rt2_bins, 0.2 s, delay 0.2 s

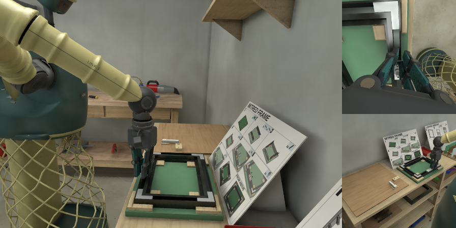R 638 -438 933, 0 0 -100, -97 22 0, 13. Camera 813 -1078 1294, -13 96 -25, 99 14 3

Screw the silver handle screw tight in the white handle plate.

0 133 130 129 128 127 206 225
